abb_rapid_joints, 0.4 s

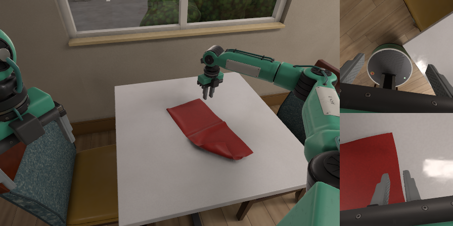R joints 70 82 -71 80 87 -89 28, 513 -685 828, -1 -1 -100, -51 -86 1, 24. L joints 121 17 -95 84 -61 97 -113, 567 17 1112, 0 0 -100, 0 -100 0, 110. Torso joints 507. Camera 242 79 1428, 40 -62 -67, -84 -54 0
T_ROB_R: MoveAbsJ [70.1,82.0,-71.1,79.9,86.6,-88.9,27.9], vmax, fine, tool0;
T_ROB_R: g_MoveTo 24.4;
T_ROB_L: MoveAbsJ [120.9,17.2,-95.1,83.6,-61.2,97.4,-112.9], vmax, fine, tool0;
T_ROB_L: g_MoveTo 110.0;
Set_torso [507.2];

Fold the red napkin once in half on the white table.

T_ROB_R: MoveAbsJ [66.9,81.2,-72.1,79.2,86.7,-84.7,28.5], vmax, fine, tool0;
